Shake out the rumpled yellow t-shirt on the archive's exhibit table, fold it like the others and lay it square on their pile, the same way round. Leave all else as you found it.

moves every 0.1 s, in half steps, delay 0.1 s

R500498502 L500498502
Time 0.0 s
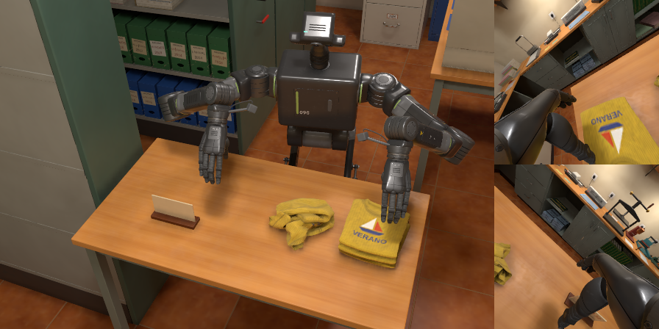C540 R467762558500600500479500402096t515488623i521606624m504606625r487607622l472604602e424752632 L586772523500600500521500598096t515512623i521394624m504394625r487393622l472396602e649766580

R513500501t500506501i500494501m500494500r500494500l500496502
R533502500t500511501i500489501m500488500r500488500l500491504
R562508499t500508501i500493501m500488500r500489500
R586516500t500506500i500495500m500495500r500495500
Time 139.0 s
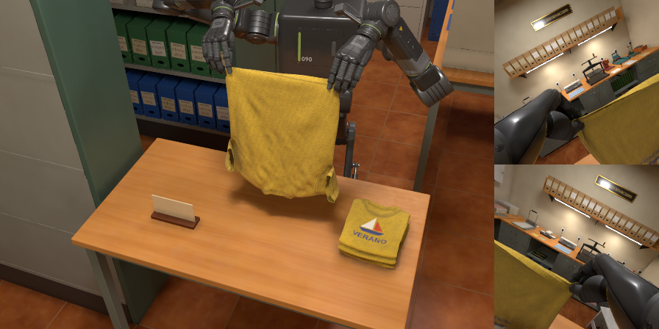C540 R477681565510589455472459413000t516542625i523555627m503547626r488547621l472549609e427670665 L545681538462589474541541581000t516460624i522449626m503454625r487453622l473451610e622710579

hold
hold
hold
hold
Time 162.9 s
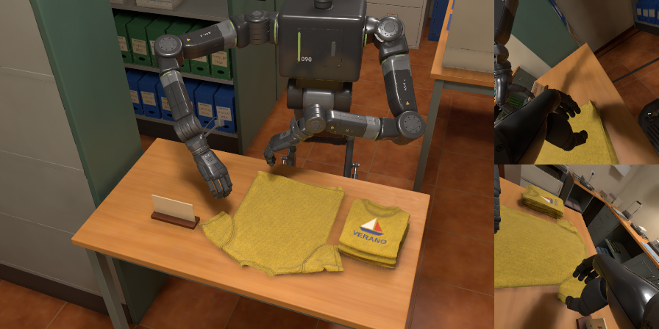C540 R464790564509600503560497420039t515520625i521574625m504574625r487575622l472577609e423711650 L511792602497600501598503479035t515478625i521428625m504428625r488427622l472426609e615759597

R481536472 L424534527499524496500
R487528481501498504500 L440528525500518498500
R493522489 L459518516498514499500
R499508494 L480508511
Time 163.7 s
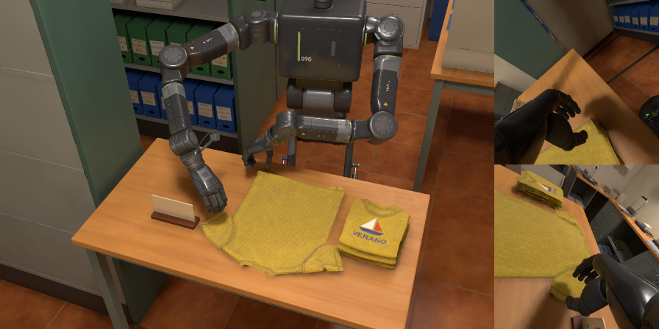C540 R460798558506600504561500421039t515520625i521574625m504574625r487575622l472577609e428717642 L496800607500600500593500462035t515478625i521428625m504428625r488427622l472426609e594759598

hold
hold
R503494503
hold
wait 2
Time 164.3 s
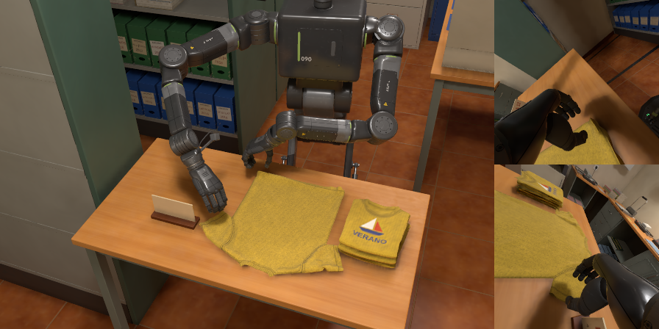C540 R460797558506600504561500421039t515520625i521574625m504574625r487575622l472577609e428717643 L495800608500600500593500462035t515478625i521428625m504428625r488427622l472426609e594759598

R502506501t500504500i500497500m500497500r500497500l500496500 L502504501t500497500i500502500m500503500r500504500l500503500
R500516502t500505499i500498500m500499500r500496500 L500514500t500495499m500501500
R498530500500500502500t501517496i500492499m500496499 L498524499t501484496i500508498m500504499
R496538501499500502500t500501500i500499500m499500500 L496530499t500498500i500501500m500501500
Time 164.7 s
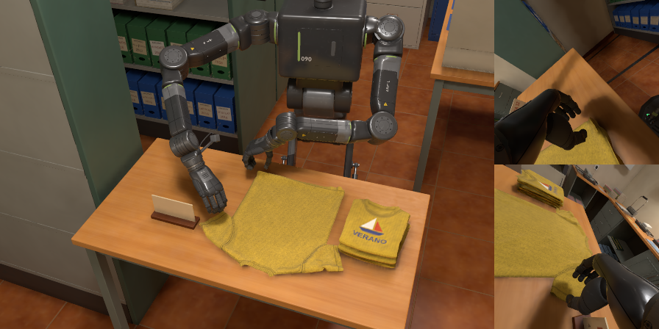C540 R460800558506600505561500421030t515527624i521571625m504572625r487571622l472573609e428719642 L495802607500600500593500463026t515472623i521432625m504430625r488431622l472428609e594760599

R496542501t501509498i500495499m500497499 L496534499t501490498i500505499m500503499
R496544501t500493502i500502501m500499501 L496536499t499507502i500498501m500500501
R498534500499500502500 L496528499
R500524500 L498520499
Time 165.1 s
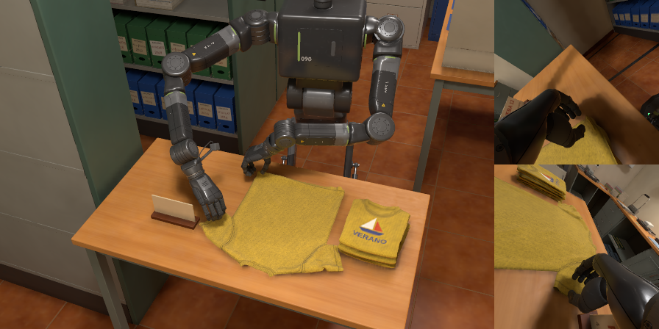C540 R459808558505600504561500421026t515529624i521569625m504570625r487571622l472573609e430723641 L494808607500600500593500462022t515469623i521434625m504432625r488431622l472428609e593762600

R500512502 L500510500
hold
Rt500499500
hold
hold
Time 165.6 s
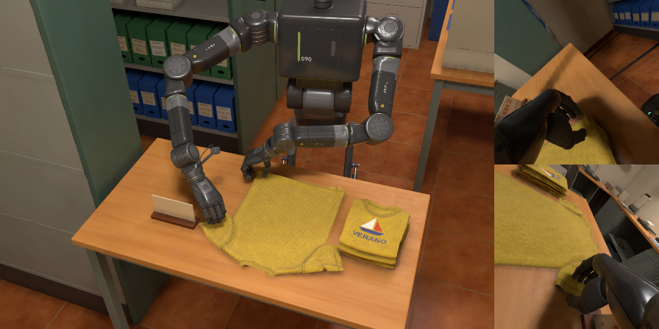C540 R458811558504600504561500421031t515524625i521570626m504570626r487571622l472573609e430725641 L493811607500600500593500462028t515474624i521432625m504431626r488431622l472428609e592763601

R502498501
R502502501 L502502501
R502504501 L502504501
R502504501 L502506501
R502502500 L500504500
R502502500 L500504502
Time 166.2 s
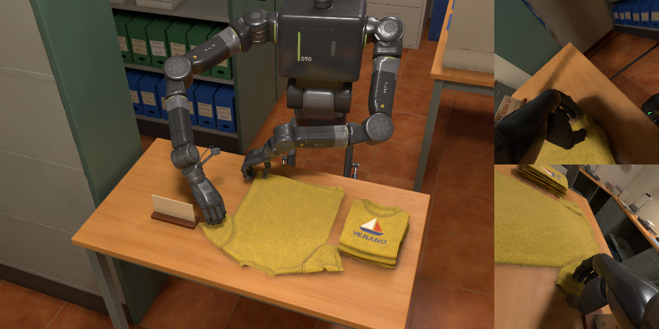C540 R458812558504600504561500421031t515524625i521570626m504570626r487571622l472573609e431726641 L494812607500600500593500462028t515474624i521432625m504431626r488431622l472428609e592763601

R502504501 L502504501
R502504501 L502504501
R502504501 L502504500
R502504501 L502504501
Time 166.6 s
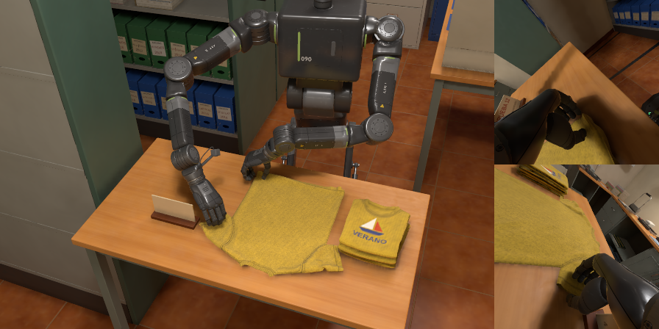C540 R458813558504600504561500421031t515524625i521570626m504570626r487571622l472573609e431727640 L493813607500600500593500462028t515474624i521432625m504431626r488431622l472428609e592763602

R502504501 L502506501
R502504501e503500495 L502506501
R503506503 L502504501
R502498501 L502498501
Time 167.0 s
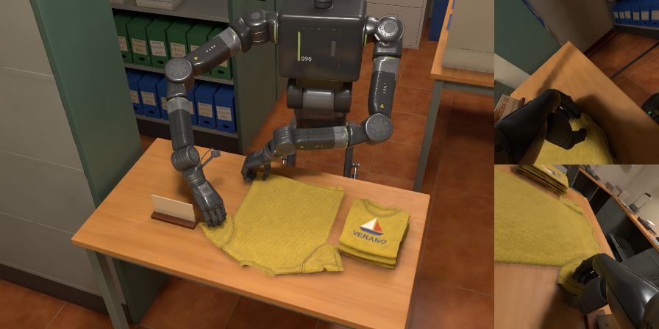C540 R458814558504600503561500421031t515524625i521570626m504569625r487571622l472573609e431727640 L493814607500600500593500462028t515474624i521432625m504431626r488431622l472428609e592764602

hold
Lt501501500
hold
Ri500500499
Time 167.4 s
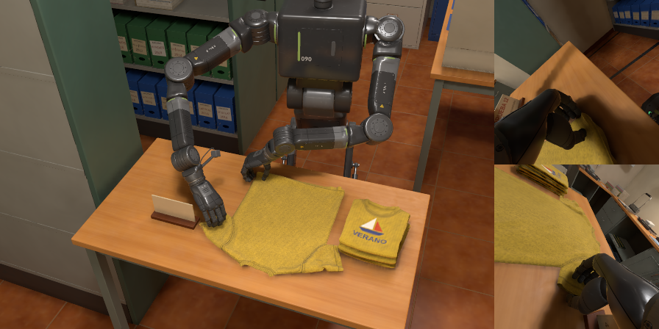C540 R459814558504600503561500421031t515524625i521570626m504569625r487571622l472573609e431727640 L493814607500600500593500462028t515475624i521432625m504431626r488431622l472428609e592764602

hold
Rm500502501
R501500504m500502500 L502500501
Ri500500501 L502502501
hold
R502502501 L502502501
L502504500
hold
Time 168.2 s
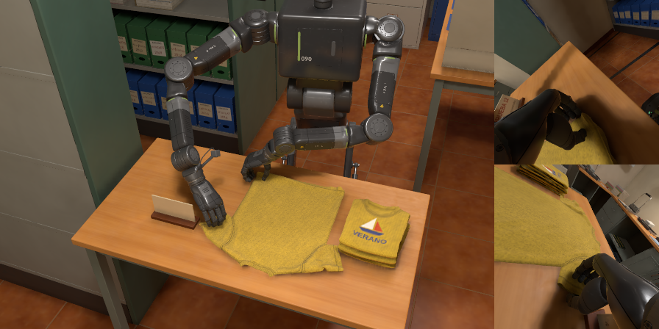C540 R458814558504600503561500421031t515524625i521570626m504570625r487571622l472573609e431727640 L493814607500600500593500462028t515475624i521432625m504431626r488431622l472428609e592764602

Rm500501501
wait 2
R502502501t500504500i500495500m500498501r500496500l500496500 Lt500497500i500503500m500505499r500505500l500504500
R504502501t500505500i500494500m500496501r500495500l500495500 L506504501t500496500i500504500m500506499r500506500l500505500
R504504499t500505500i500494500r500495500l500495500 Lt500496500i500504500m500505500r500506500l500505500
R504504499t500505500i500493500m500495500r500495500l501495500 L508502500t500496500i500504500m500504500r500506499l500505500
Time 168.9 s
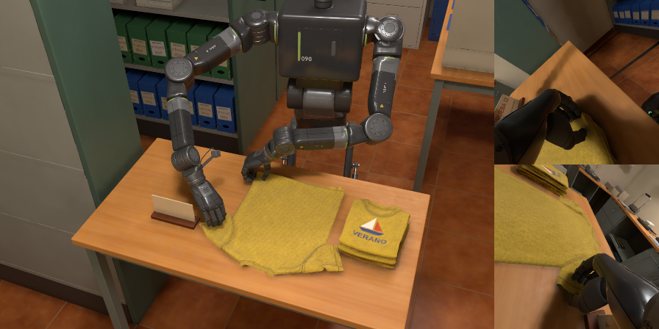C540 R459814558504600503561500421025t515527625i521566626m504568625r487568622l472570609e432727640 L493814607500600500593500462024t515474624i521434625m504435625r488435622l472432609e592764602

R504504499t500504500i500493500m500495500r500495500l501495500 L506502499t500496500i500504500m500504500r500506500l500505500
Rt500504500i500493500r500495500l500495500 L508504498t500496500i500505500m500505500r500506500l501505500
R504504499t500505500i500493500m500496501r500494500l500496500 Lt500496500i500505500m500505500r500505500l501505500
Rt500505500i500492499m500496500r500494500l500496500 L508502500t500496500i500505500m500505500r500506500l500505500
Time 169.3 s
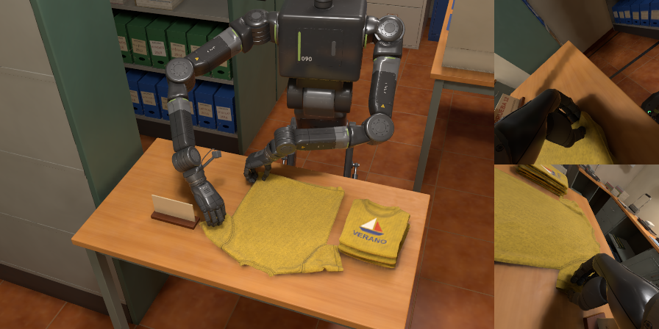C540 R459814557504600503561500421014t515532625i521559626m504562625r487562622l473564609e432727639 L494814606500600500593500462015t515469624i521439625m504440625r488442622l472438609e593764602

R504504499t500505500i500492499m500496500r500494500l500496500 Lt500496500i500505500m500505500r500506500l500505500
R504504499t500505499i500492498m500495500r500494500l500496500 L508504498t500495500i500505500m500505500r500505500l500505500
R504502499t500506499r500494500l500496500 Lt500495500i500505500m500505500r500506499l500505500
Rt500506500m500496501r500494500l500496500 L506504499t500495500i500506500m500505500l500505500
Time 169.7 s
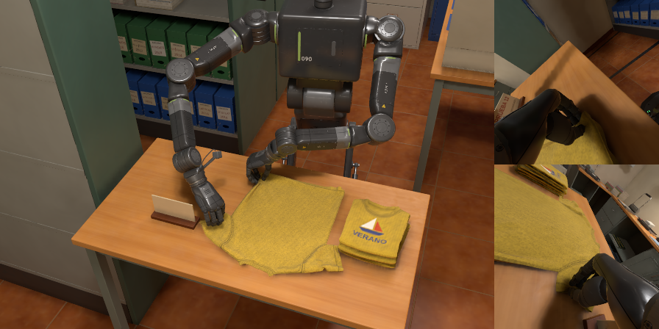C540 R460814556504600503561500421002t515536625i521551626m504556625r487554622l472559609e433728638 L495814606500600500593500462005t515466624i521445626m504446625r488449622l472444609e594764602

R502504501i500499500m500496501r500495500l500496500 Lt500495500i500506499m500505500r500503500l500505500
Rt500501500m500496501l500495500 Lt500494500i500506499m500505500l500504500
Rm500495500l500495500 Lt501487496i499508497m500504498
R500504502t500506498i499496499m500499500l500495500 Lt504469486i498518492m501509495
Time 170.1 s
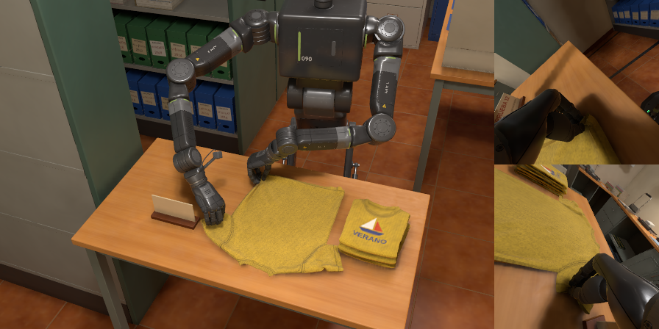C540 R460814556504600503561500421000t515537626i521551626m504550625r487548622l472553609e433728638 L496814606500600499593500462000t515463626i521449626m504451627r488453622l472450609e594764602

Rt502525491i498487495m500497498 L504504499t507454473i497526486m501514491
Rt505540480i498479490m501493495 Lt507453471i497527485
Rt507548471i497474486m501490494
Lt508457473
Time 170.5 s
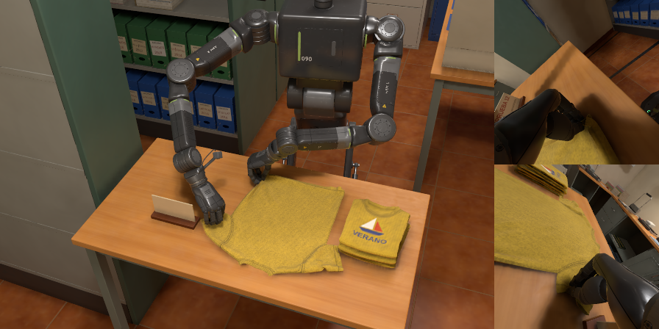C540 R460814556504600504561500421000t515539625i520551626m505549625r487547622l472549609e433728638 L496814606500600499593500462000t514458624i522448626m505453625r488453622l472451609e594764602

Lt508459474
hold
hold
L502502501
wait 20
R505502503
R505494503500498500500 L504500501502500501500
R505486503500496500500 L504494501503500503500
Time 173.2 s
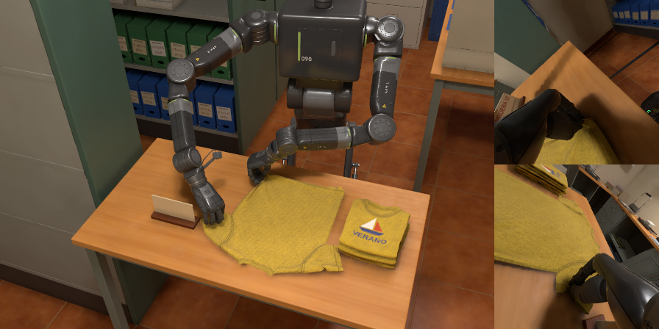C540 R460814556504600503561500421000t516540625i522551626m507550625r487547622l472549609e433727638 L496814606500600500593500462000t514457624i522448626m505454625r488453622l472451609e594764602

R506470501500492500500 L506488501503500505500i496529485
R512458497500490502500 L508482500503500505500
R515450494500490502500 L512478499504500507500
R519452495500490502500 L514478497504500507500
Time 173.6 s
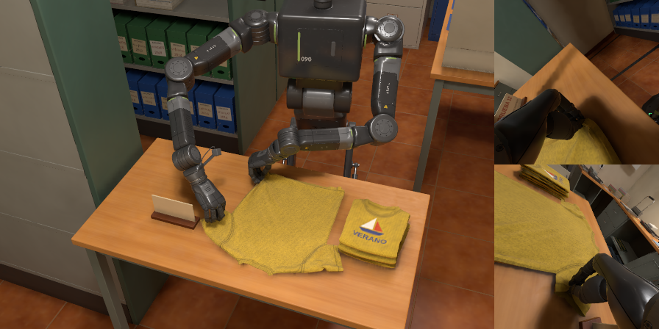C540 R461809556503600504565501424000t516540625i522551626m507550625r487547622l472549609e432724638 L496812605497600502593504462000t514457623i522448626m505455624r488453622l472451609e597764601

R521456493500490502500 L514480497504500507500
R525460492502490501500 L512480497501500506500
R523468492502492501500 L512486497501500506500
R519476495500494502500 L510488498
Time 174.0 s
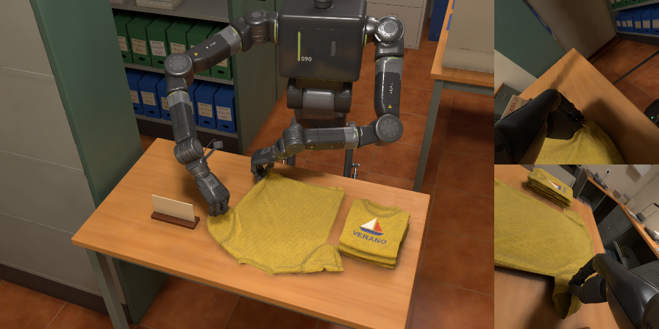C540 R464802554502600505569502428000t516541625i522551626m507550625r487547622l472549609e432721637 L498809605493600503592508462000t514457623i522448626m505455624r488453622l472451609e600764601

R512486497500496502500e505488488
L504496501
hold
hold
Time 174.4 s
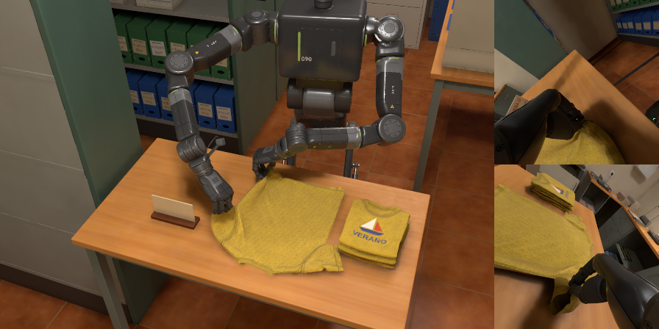C540 R467799553501600506572503430000t516541625i522551626m507550625r487547622l472549609e433719635 L499807604491600504592510462000t514457623i522448626m505455624r488453622l472451609e601764601

hold
hold
R508492500500498500500 L506494499500500502500
R516484496500496500500 L508492498501500504500
R527474491500492502500 L514488497503500505500
